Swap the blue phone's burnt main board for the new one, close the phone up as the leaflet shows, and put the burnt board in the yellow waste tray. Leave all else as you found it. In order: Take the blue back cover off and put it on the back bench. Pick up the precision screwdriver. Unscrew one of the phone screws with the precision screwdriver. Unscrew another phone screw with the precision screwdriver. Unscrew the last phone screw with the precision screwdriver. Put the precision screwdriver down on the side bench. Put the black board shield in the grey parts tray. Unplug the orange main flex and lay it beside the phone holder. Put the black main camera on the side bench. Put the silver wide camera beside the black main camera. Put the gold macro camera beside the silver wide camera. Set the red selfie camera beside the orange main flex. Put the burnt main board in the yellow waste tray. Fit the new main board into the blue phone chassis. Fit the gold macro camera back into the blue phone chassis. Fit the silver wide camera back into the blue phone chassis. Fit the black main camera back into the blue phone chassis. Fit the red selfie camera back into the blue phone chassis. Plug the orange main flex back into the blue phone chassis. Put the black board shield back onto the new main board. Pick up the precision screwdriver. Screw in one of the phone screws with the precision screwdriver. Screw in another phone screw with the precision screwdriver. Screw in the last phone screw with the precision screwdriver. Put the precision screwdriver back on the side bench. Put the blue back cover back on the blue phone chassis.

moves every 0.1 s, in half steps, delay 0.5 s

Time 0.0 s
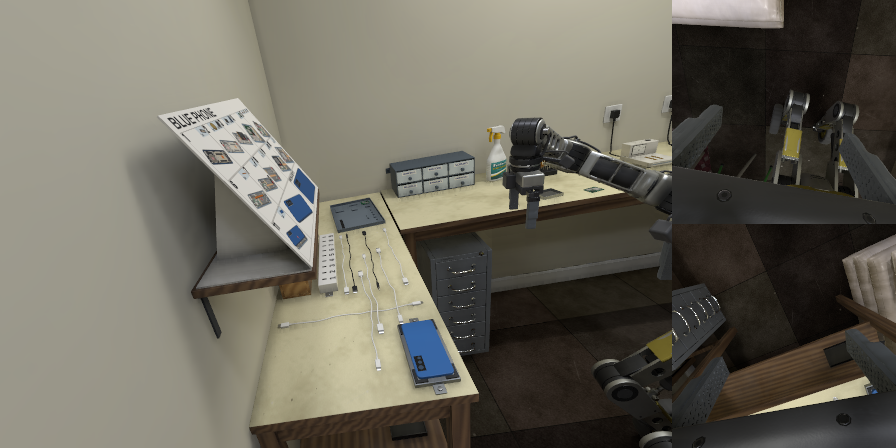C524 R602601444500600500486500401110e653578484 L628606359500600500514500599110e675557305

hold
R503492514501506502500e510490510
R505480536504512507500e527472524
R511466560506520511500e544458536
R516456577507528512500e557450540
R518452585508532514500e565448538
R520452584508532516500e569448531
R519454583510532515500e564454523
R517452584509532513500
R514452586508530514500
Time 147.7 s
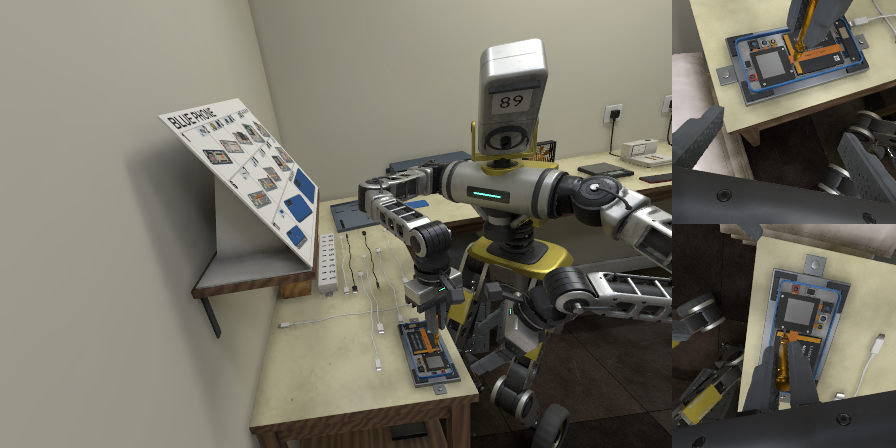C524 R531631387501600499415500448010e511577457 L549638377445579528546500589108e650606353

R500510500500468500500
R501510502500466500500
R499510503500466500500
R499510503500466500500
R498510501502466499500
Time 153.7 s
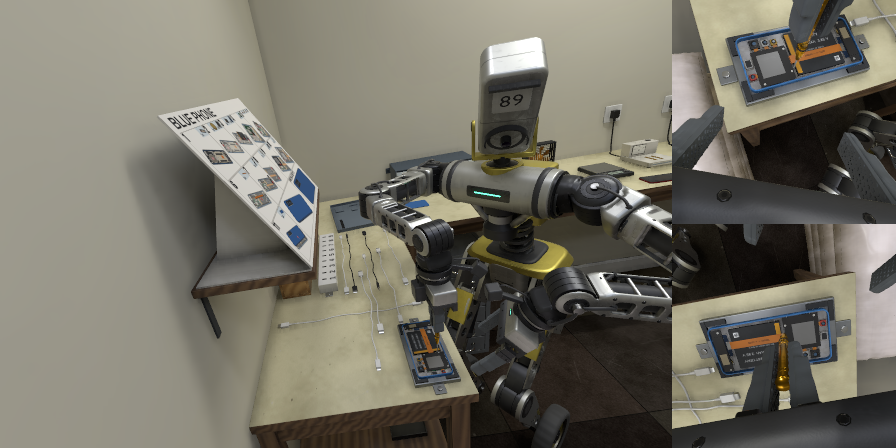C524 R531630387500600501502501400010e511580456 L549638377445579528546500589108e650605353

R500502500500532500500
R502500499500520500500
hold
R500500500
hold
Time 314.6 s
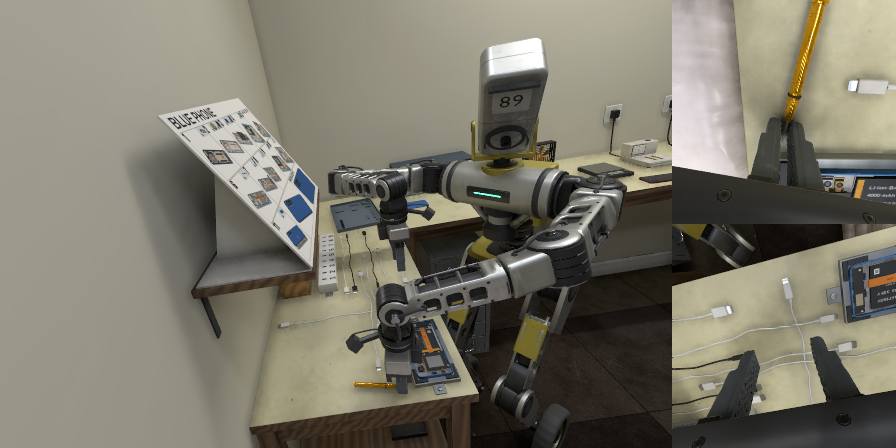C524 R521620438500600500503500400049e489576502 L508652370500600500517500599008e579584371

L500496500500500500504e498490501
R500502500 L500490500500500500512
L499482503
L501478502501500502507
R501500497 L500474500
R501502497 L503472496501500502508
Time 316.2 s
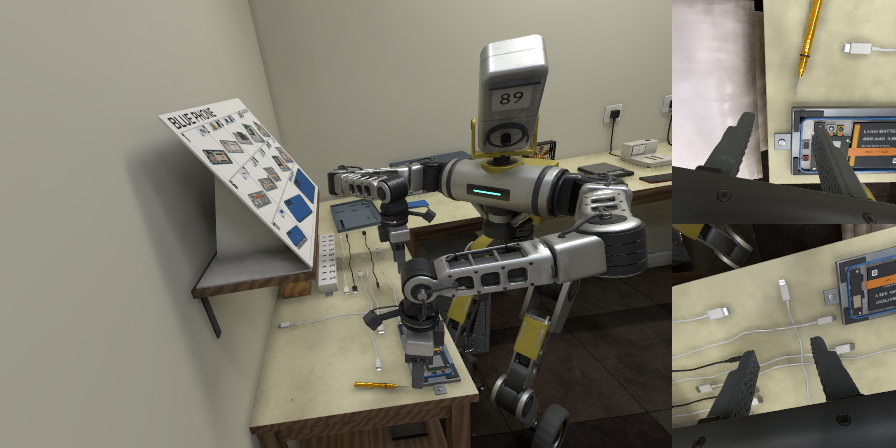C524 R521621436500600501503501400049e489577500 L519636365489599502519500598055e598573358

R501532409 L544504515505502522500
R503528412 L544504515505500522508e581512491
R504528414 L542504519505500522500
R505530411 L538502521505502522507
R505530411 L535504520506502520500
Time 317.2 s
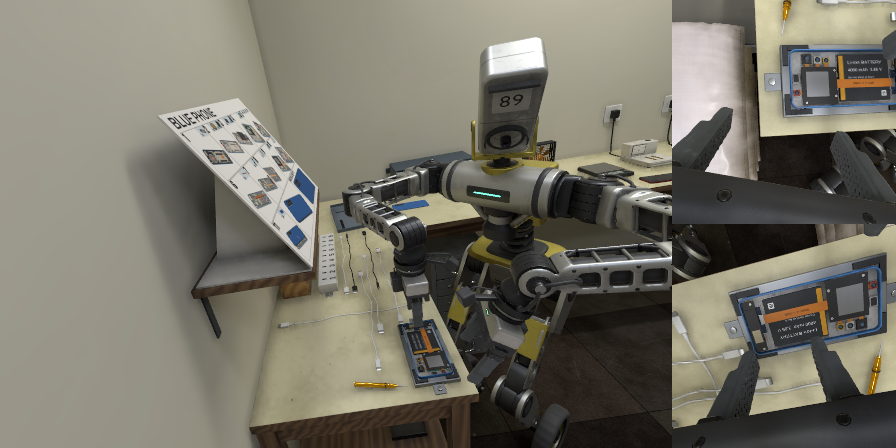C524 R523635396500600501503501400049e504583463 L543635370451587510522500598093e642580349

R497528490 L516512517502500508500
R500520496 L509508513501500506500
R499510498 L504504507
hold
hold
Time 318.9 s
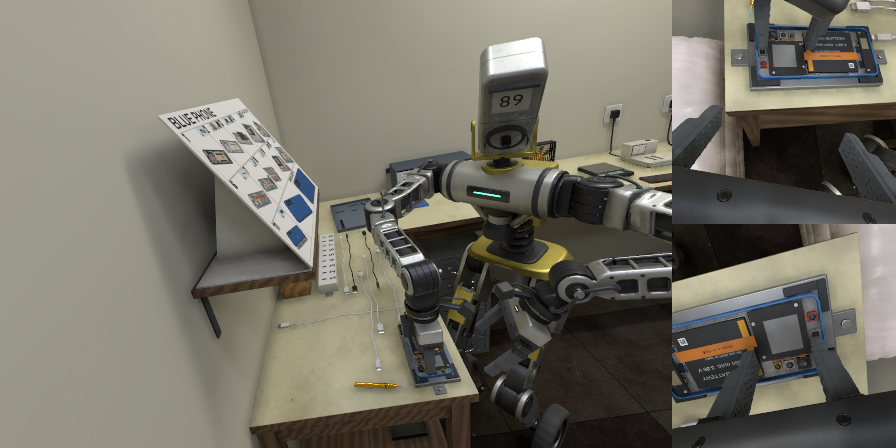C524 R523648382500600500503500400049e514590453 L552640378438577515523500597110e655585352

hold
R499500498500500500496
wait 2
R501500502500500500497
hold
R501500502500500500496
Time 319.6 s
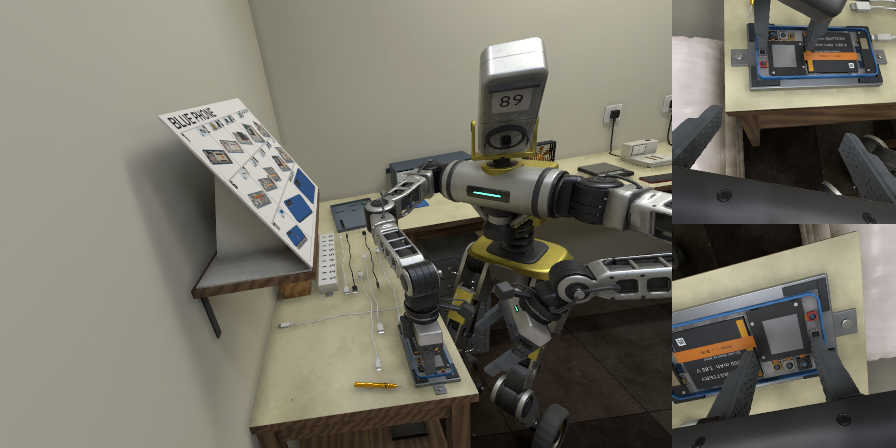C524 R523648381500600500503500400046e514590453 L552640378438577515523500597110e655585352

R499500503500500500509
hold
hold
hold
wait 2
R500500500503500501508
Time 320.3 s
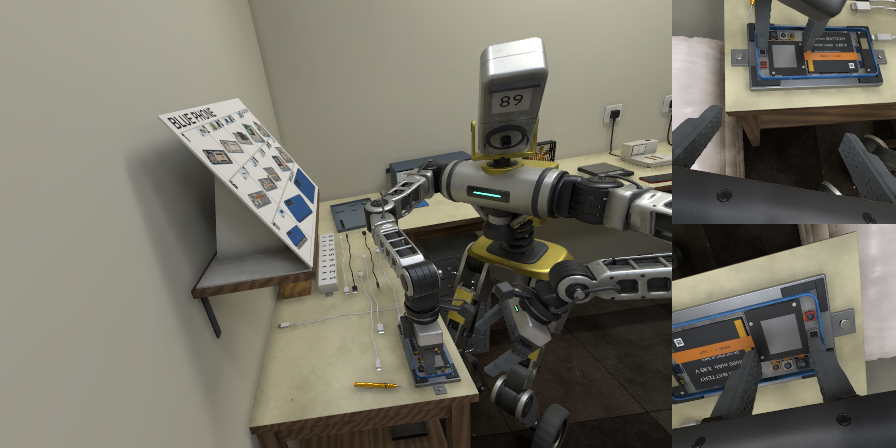C524 R523648381500600500503500400046e513590453 L552640378438577515523500597110e656585352

hold
R500500500500500500500
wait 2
R500498500
R501496502
R500494500
R500500500500500500508
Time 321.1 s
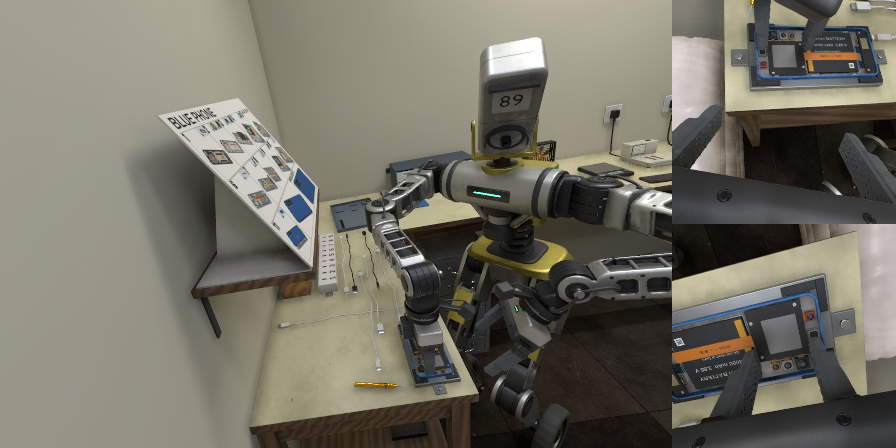C524 R523648381500600500503500400046e514590453 L552640378438577515523500597110e655585352

hold
R499502503500500500508
hold
R500502504503500501508
hold
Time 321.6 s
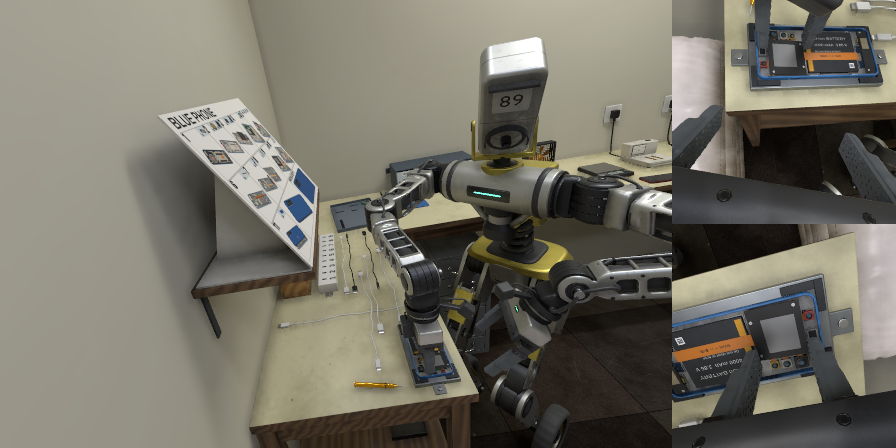C524 R523648381500600500503500400043e514589453 L552640378438577515523500597110e656585352

R498502505502500499508
hold
R498502505503500501508
hold
R499502507503500501508
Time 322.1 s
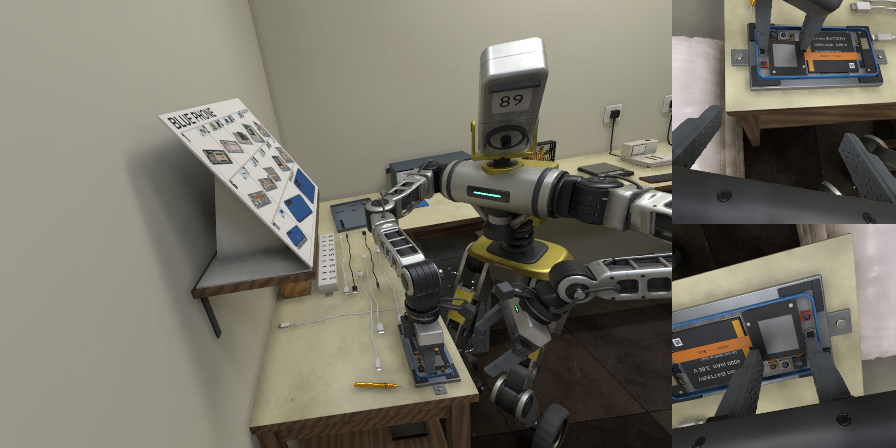C524 R523648381499600500503500400040e514589453 L552640378438577515523500597110e656585352

hold
R499502507504500498508
hold
R499502507503500501500
hold
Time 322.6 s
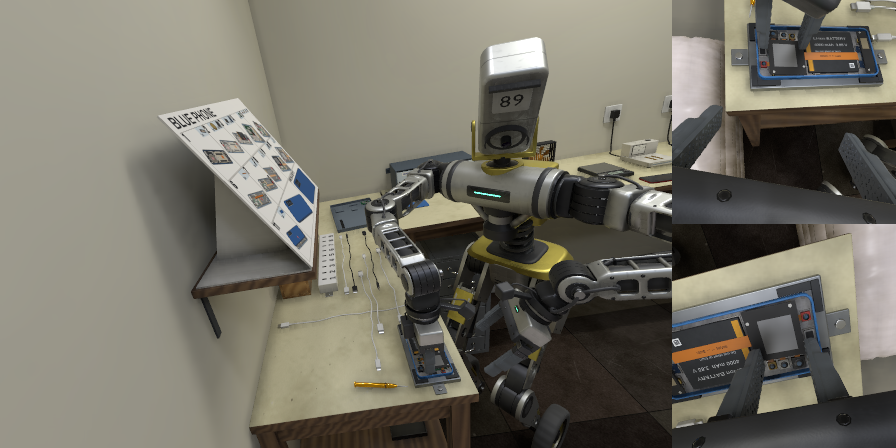C524 R523648380499600499503499400038e514589453 L552640378438577515523500597110e656585352

R499502507503500501508
hold
R498502510
hold
hold
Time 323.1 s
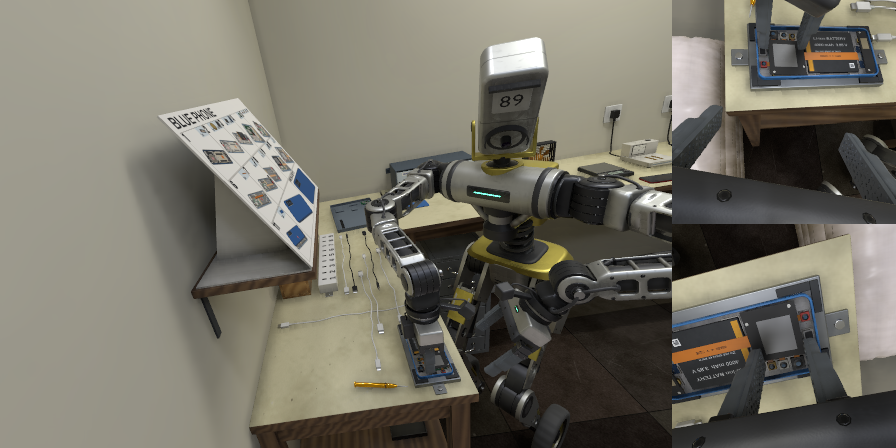C524 R523648380500600499503499400036e514590453 L552640378438577515523500597110e655585352

hold
hold
hold
hold
hold
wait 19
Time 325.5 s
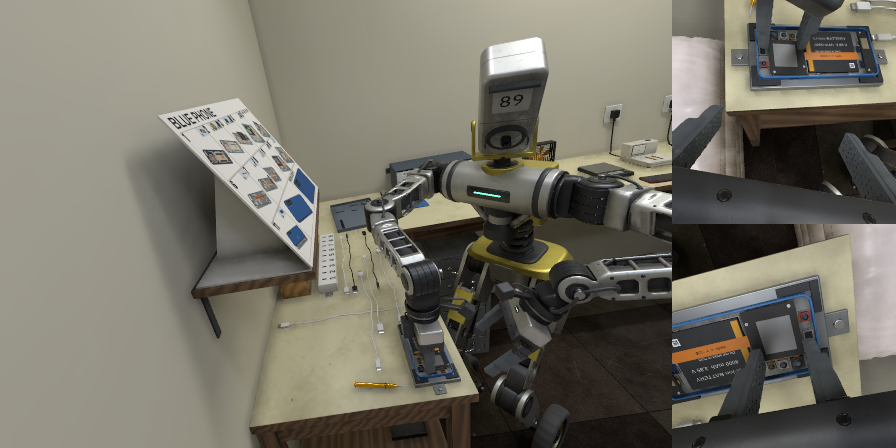C524 R523648380500600498504498400036e514589453 L552640378438577515523500597110e655585352

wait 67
R498502510506500499500
hold
R498502510507500501509
R499502507507500501500
R499504507507500501500
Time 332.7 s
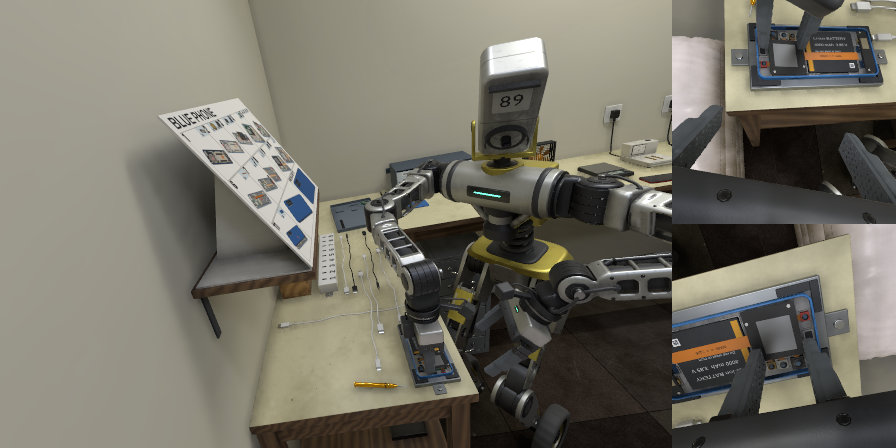C524 R523648380500600498504498400036e514589453 L552640378438577515523500597110e655585352

hold
R498504508507500501500
hold
R499504507
R499504507507500501500
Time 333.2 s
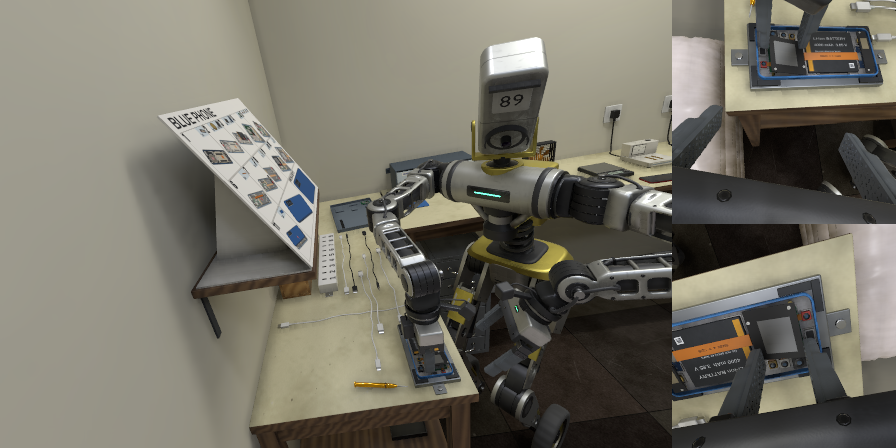C524 R523647380500600502504502400037e515589451 L552640378438577515523500597110e655585352

hold
R499504507
R499504507504500500500
hold
hold
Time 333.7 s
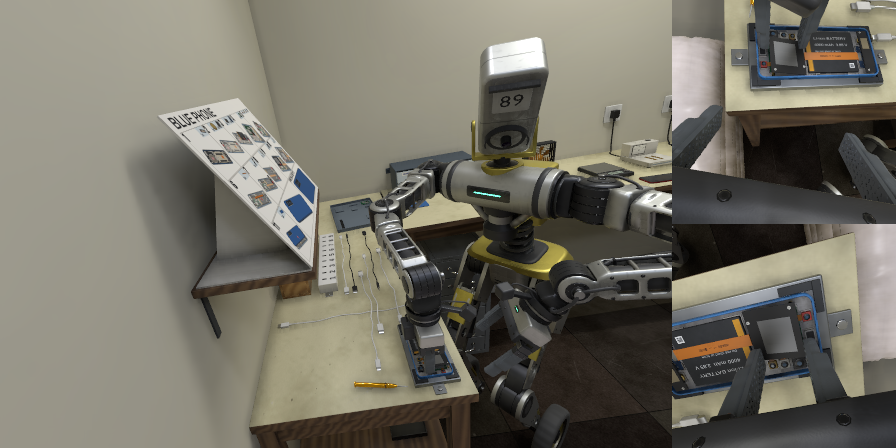C524 R523648380500600505504505400037e517589450 L552640378438577515523500597110e655585352

hold
hold
hold
hold
hold
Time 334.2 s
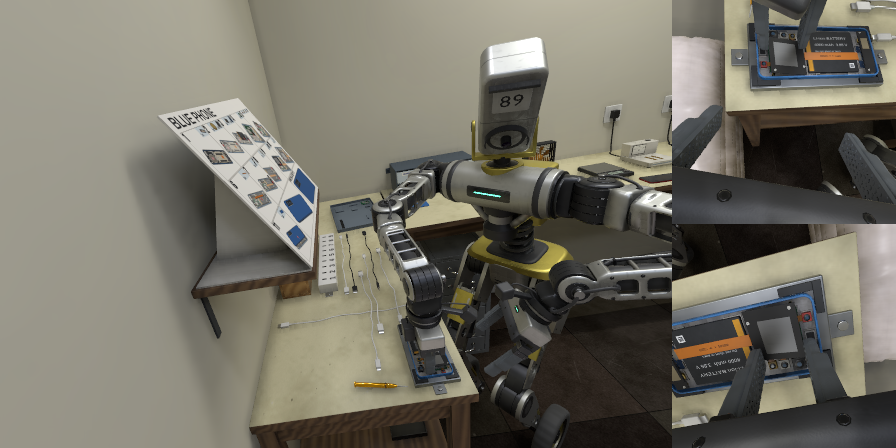C524 R523648380499600506504506400037e518589449 L552640378438577515523500597110e655585352

hold
hold
hold
hold
hold
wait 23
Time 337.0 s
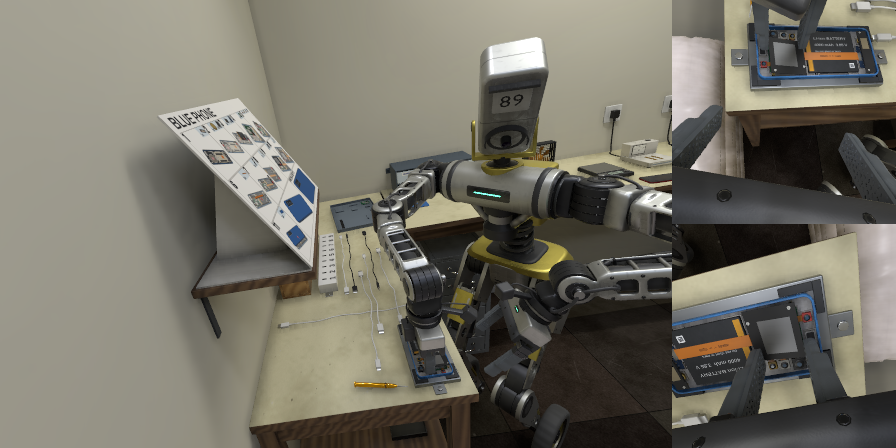C524 R523648380500600506504506400037e518589449 L552640378438577515523500597110e655585352

hold
hold
hold
hold
hold
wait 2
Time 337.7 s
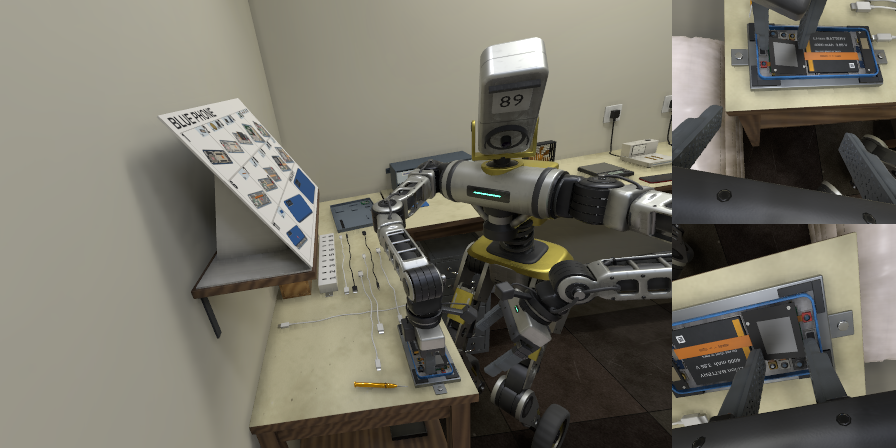C524 R523648380500600506504506400037e518589449 L552640378438577515523500597110e655585352

hold
hold
hold
hold
hold
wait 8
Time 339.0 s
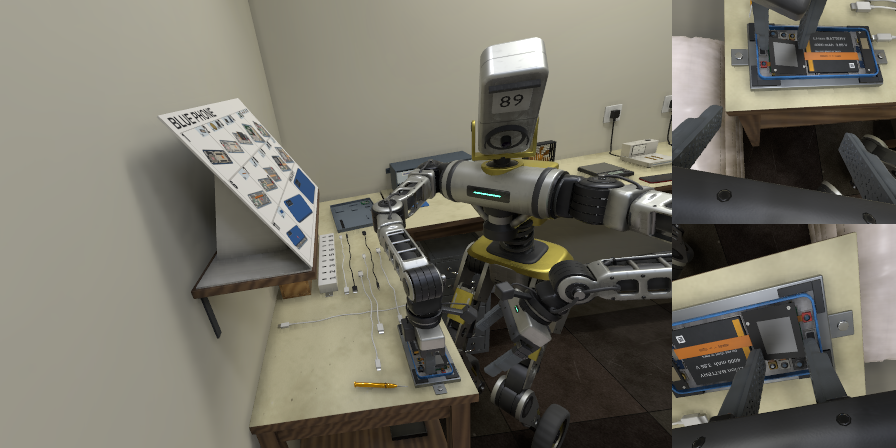C524 R523648380500600506504506400037e518589449 L552640378438577515523500597110e655585352

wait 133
L495502507500496509497
L489504513501492520492
L483504518502488526500
L477502521503486530495
L477502521504488532500
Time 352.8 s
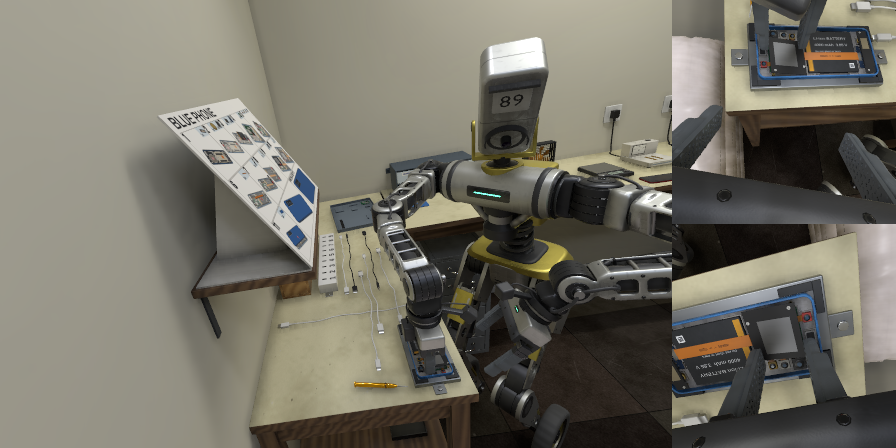C524 R523648380499600506504506400037e518589449 L552640378438577515523500597110e655585352

L478502518504488532496e505546504
L476502515504486534500
L474502511504486534497
L472500508503486535500
L472500506503484535500
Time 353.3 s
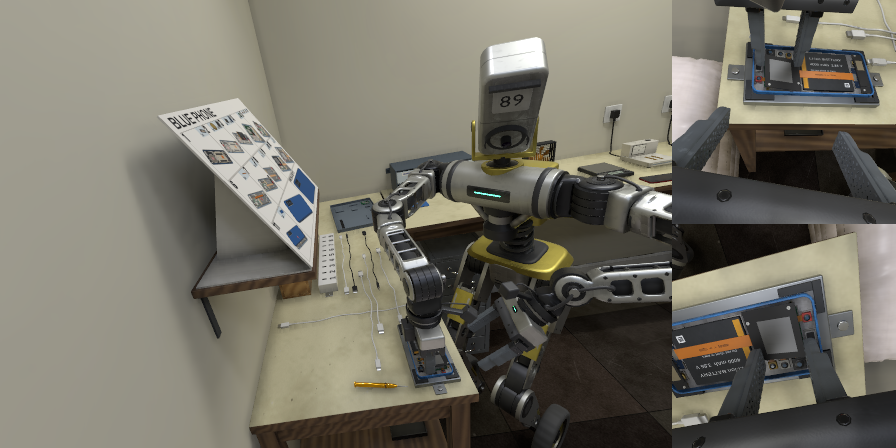C524 R523648380500600506504506400037e518589449 L548641382422562509514502599097e657591353

L471502504502488526500
L470506503500494513500
L468506504
L468508504501500502500
L471508502
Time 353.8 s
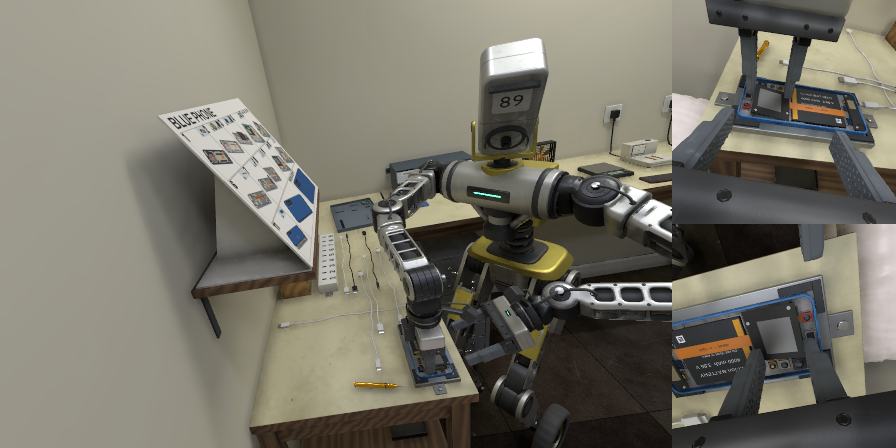C524 R523648380499600506504506400037e518590449 L541642385406534500500501600090e655608355

L478506501
L489502501
L496500502
hold
L500500500
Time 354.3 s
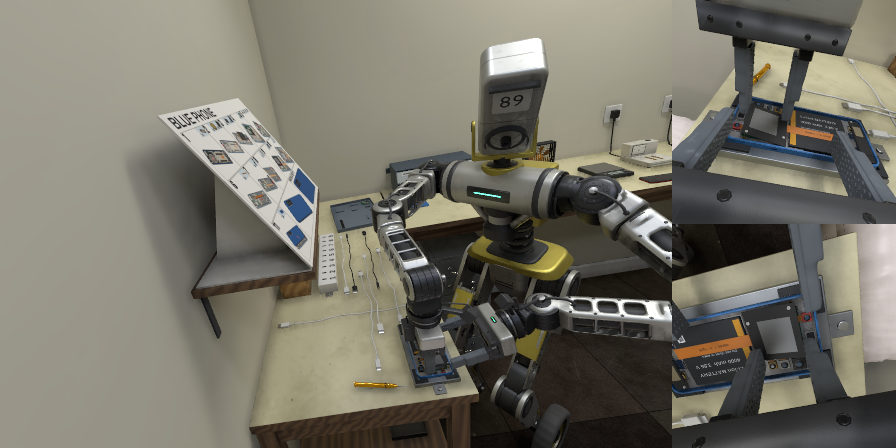C524 R523648380499600506504506400037e518590449 L532643386403524496496499600090e648616356

hold
hold
hold
hold
hold
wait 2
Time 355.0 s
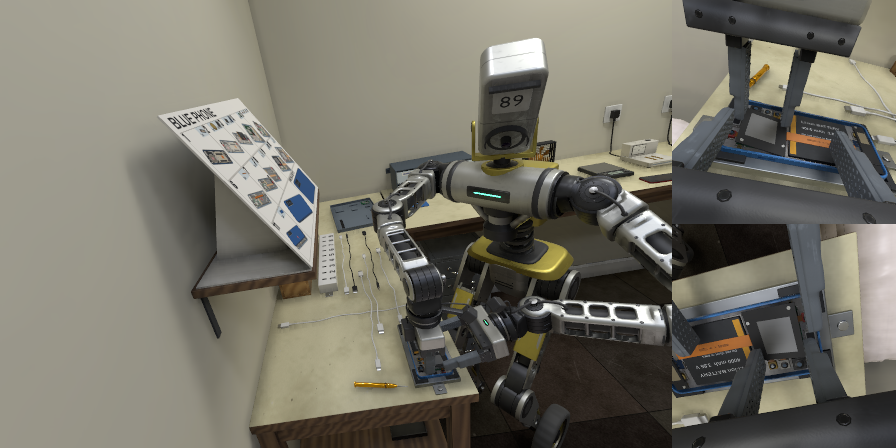C524 R523648380499600506504506400037e518590449 L530644386403524496496500600090e647617356

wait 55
L498502501
L496506502
L495506503
L497504504
L499502503
hold
hold
hold
hold
hold
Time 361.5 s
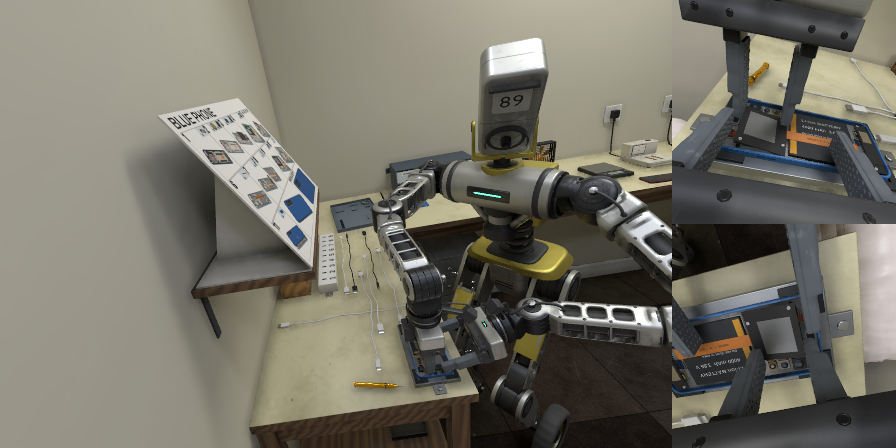C524 R523648380499600506504506400037e518590449 L529645386403524496496500600090e646618356

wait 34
L498498501
hold
L497498499
hold
L498498501
hold
hold
hold
hold
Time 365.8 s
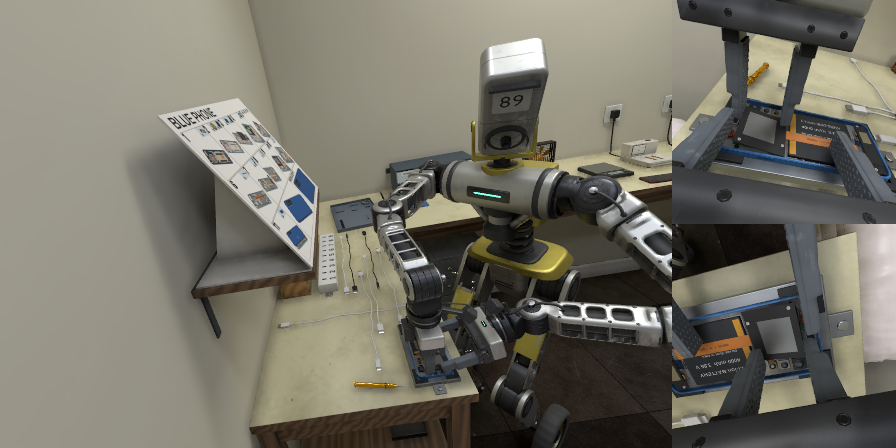C524 R523648380499600506504506400037e518590449 L529645386403524496496500600090e645618356

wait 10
L500500500500500500497
L500500500500500500496
hold
L501500502500500500497
hold
L498498501500500500497
hold
L499500503500500500497
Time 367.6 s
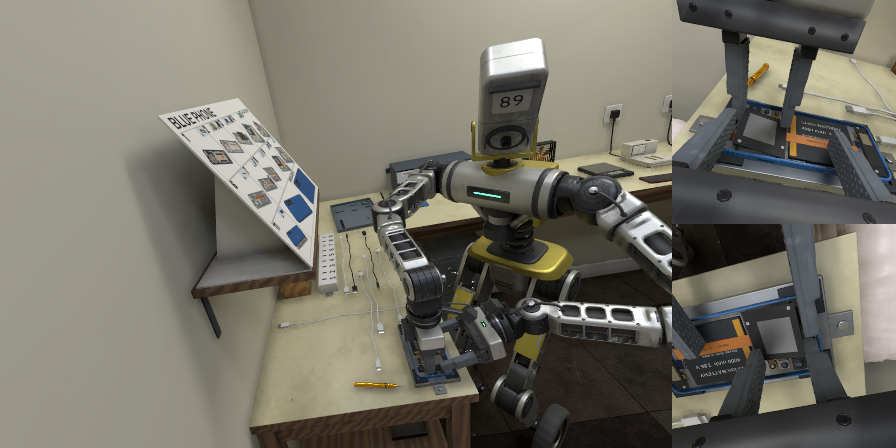C524 R523648380499600506504506400037e518590449 L529645386403524496496499600086e645618356

hold
hold
hold
hold
hold
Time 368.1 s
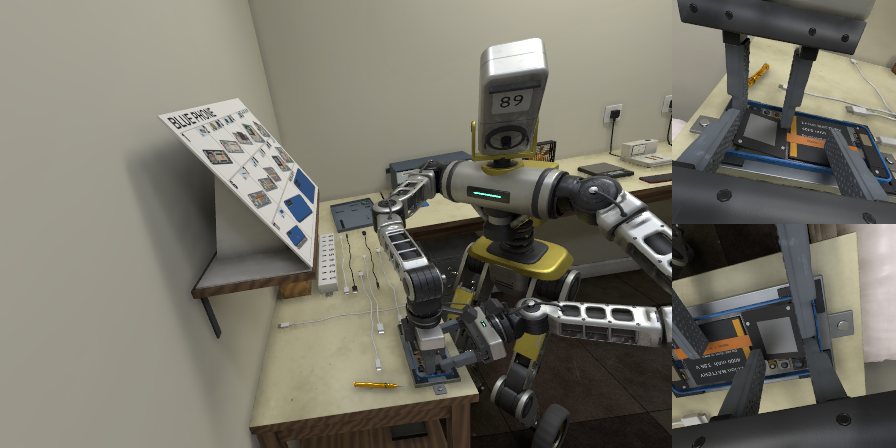C524 R523648380499600506504506400037e518590449 L529645386403524496496500600077e645618356

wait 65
R500500500500500500500
hold
R499500503500500500497 L500500504500502500500
R499500503500500500509
R500500500
R501500502500500500497
hold
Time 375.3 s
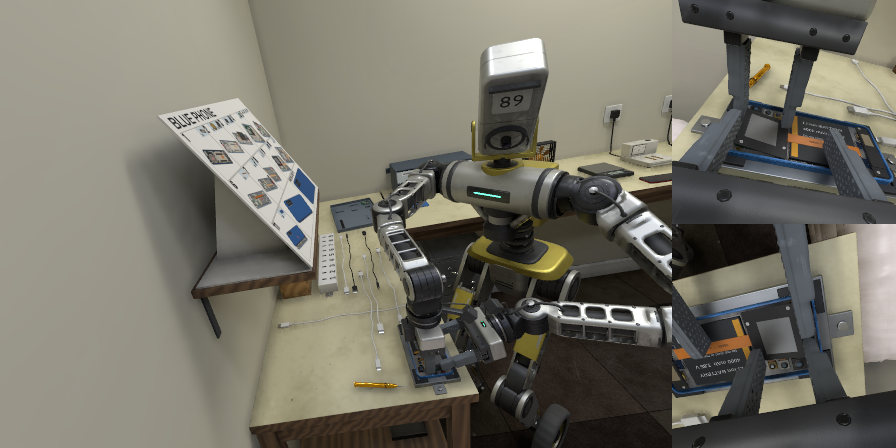C524 R523648380499600506504506400036e518590449 L529645386403524496495500600078e645618356

hold
hold
R500502504502500499508
hold
hold
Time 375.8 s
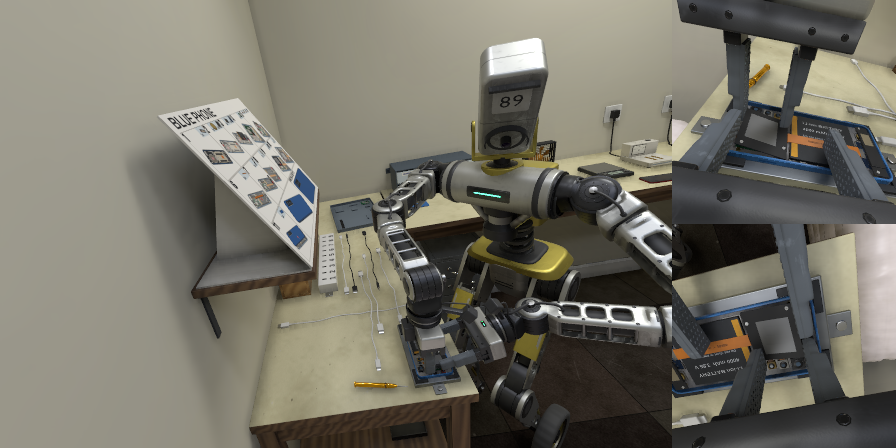C524 R523648380499600505504505400032e518589449 L529645386403524496496500600078e645618356

R500500500
R500500500500500500503
hold
hold
hold
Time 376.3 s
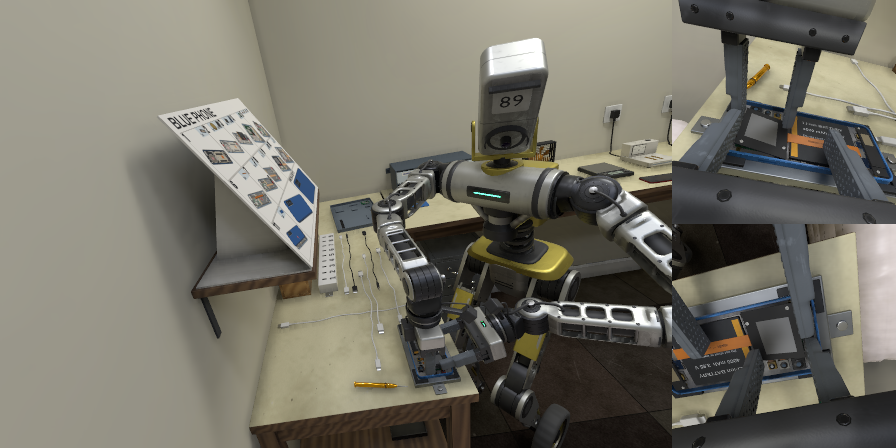C524 R523648380500600505504505400040e518590449 L529645386403524496496500600078e645618356

hold
hold
R500498500500500500505
hold
R501500497500500500497
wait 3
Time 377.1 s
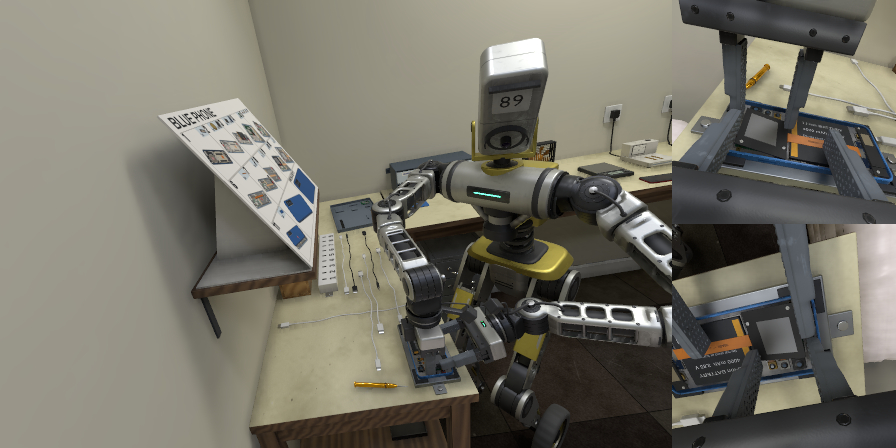C524 R523648381500600506504506400047e518590449 L529645386403524496495500600078e645618356

hold
R498494501
R499486503498502501500
R501478502496510500500
R501476502496520500500
R500474500496528500500
R502476499496532500500
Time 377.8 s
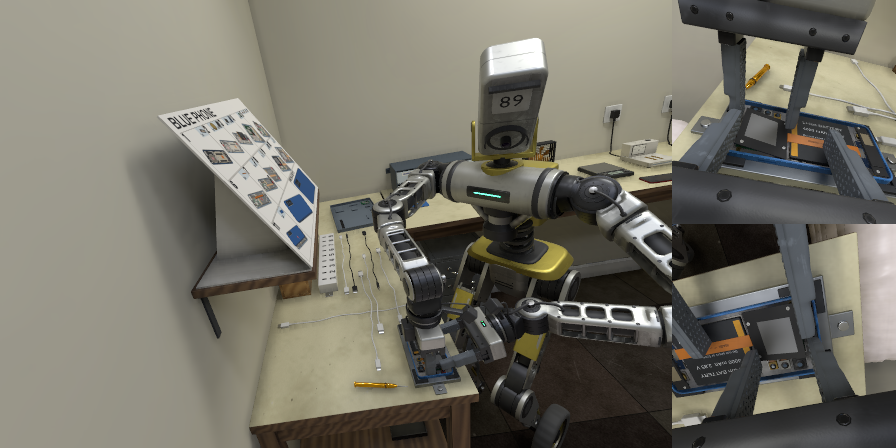C524 R523648381500600506504506400044e518589449 L529645386403524496496500600078e645618356

R502484499496534502500
R500494500498536501505
R500498500500536500500
R503498501500534500500
R504498500500534500500
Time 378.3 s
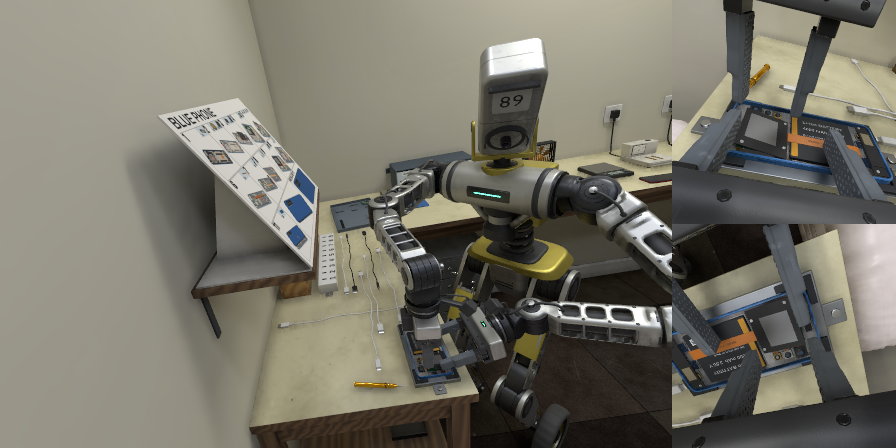C524 R524641381500600502484502401044e515586451 L529645386403524496496500600078e645618356

R503498501500534500500
R504498500500534500500
R504500500498536501503
R504500500498536501500
R503500501500534500500
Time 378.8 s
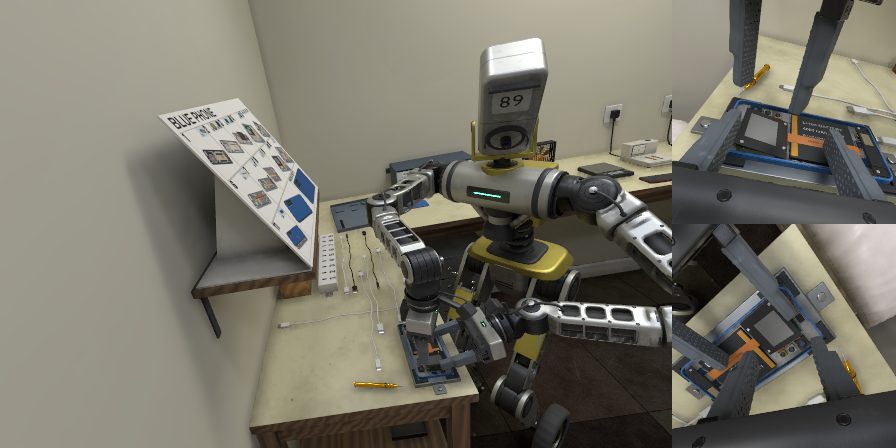C524 R524640381500600501455501411049e515585452 L529645386403524496496500600078e645618356

R504500500500534500500
R505500502500534500504
R505500502501534502500
R504500500501534502500
R504500500500534500500
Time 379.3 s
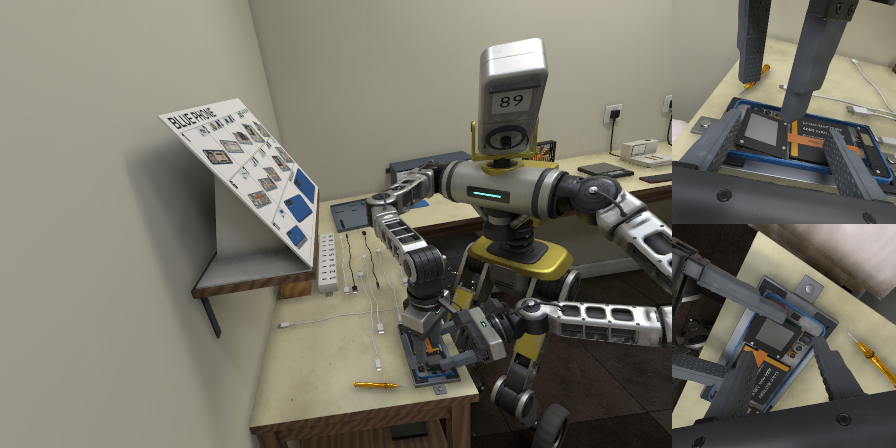C524 R525640381500600501427500432052e515585452 L529645386403524496496500600078e645618356

R504502500500536500500
R505506502500536500500
R507508501500534500500
R504510500500532500500
R504514500500530500500
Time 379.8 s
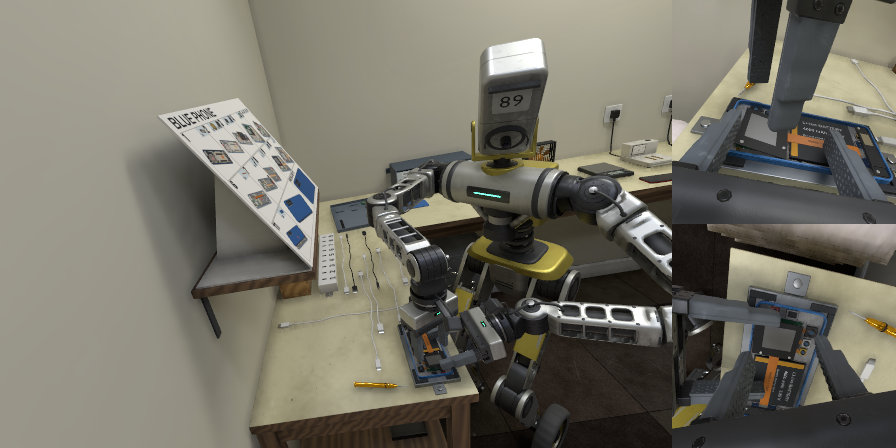C524 R526640381499600501409500459056e515585451 L529645386403524496496500600078e645618356

R502518499500518500500
R500518500
R500518500
R500514500
R500508500
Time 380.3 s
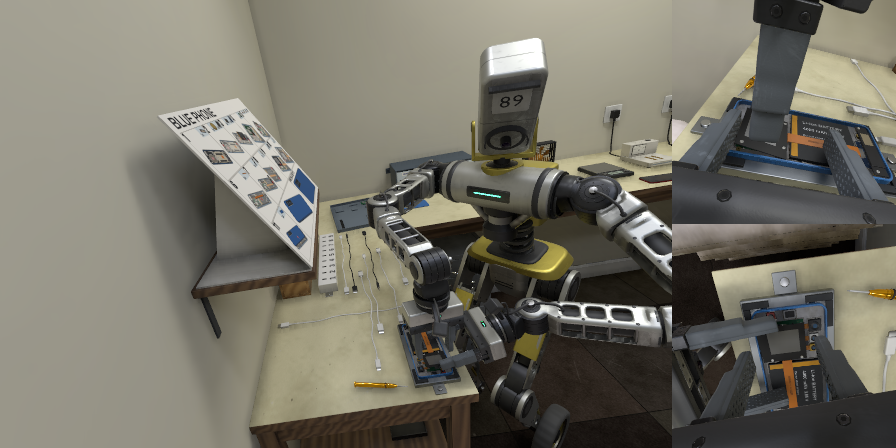C524 R528642381500600501400500491056e516586451 L529645386403524496496500600078e645618356

hold
hold
hold
R500500500
R500502500
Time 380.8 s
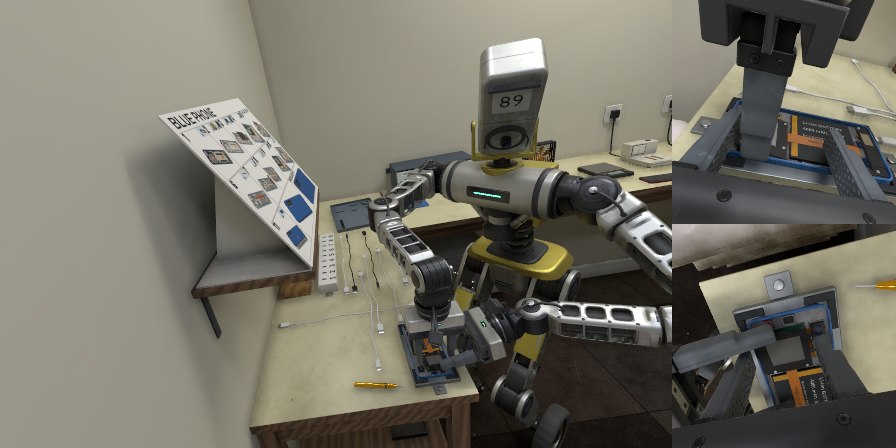C524 R528646381500600501400500496056e516589451 L529645386403524496496500600078e645618356

hold
R500504500
R500504500
R500504500
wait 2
R501500502
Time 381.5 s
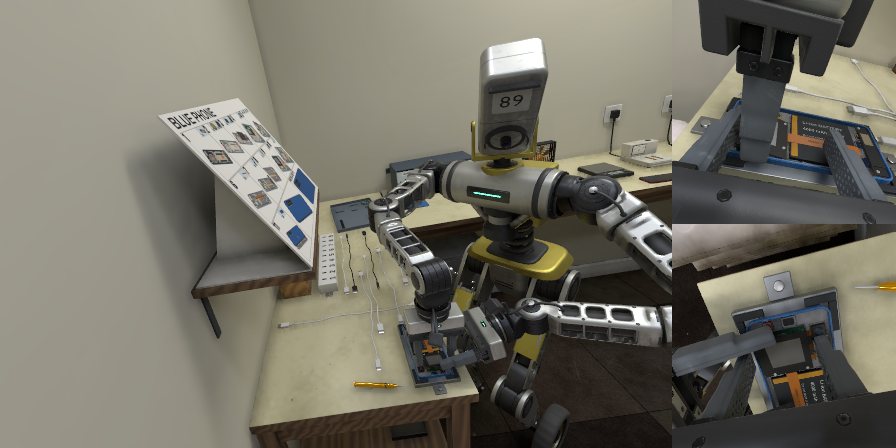C524 R528647381500600501400500496056e516589451 L529645386403524496496500600078e645618356

hold
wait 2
R500500500500500500497
R500500500500500500507
R500500500500500500496
hold
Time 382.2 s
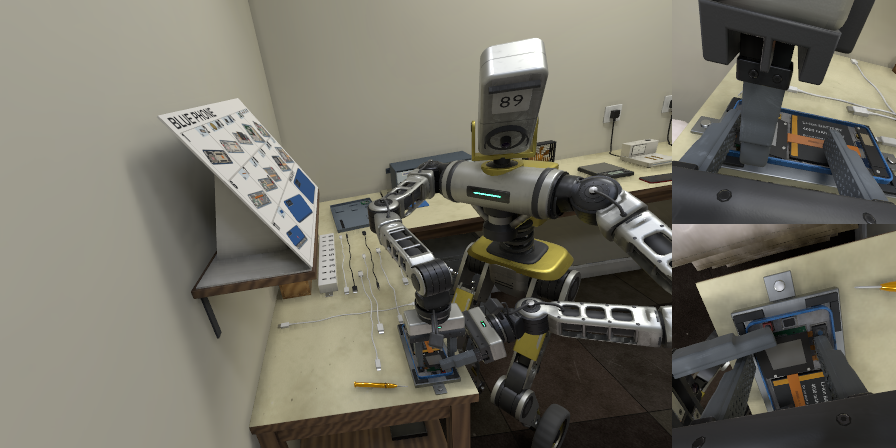C524 R528648381500600501400500496056e516589451 L529645386403524496496500600078e645618356

R500500500500500500497
hold
hold
hold
hold
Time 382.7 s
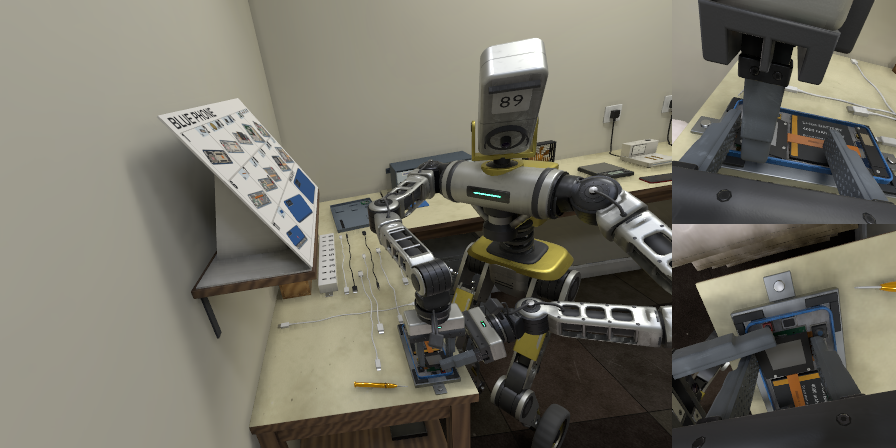C524 R528648381500600501400500496049e516589451 L529645386403524496496500600078e645618356

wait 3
L500500500500500500500
hold
L500500500500500500497
L501500502500500500496
L501500502500500500514
L501500502500500500505
hold
hold
L499500498500500500506
hold
hold
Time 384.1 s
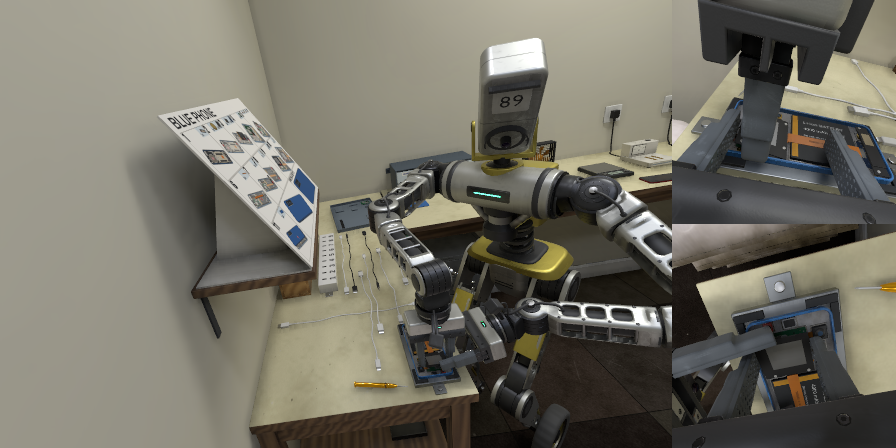C524 R528648381500600501400500496048e516589451 L529645386403524496496500600082e645618356

hold
L500500500500500500508
hold
hold
hold
hold
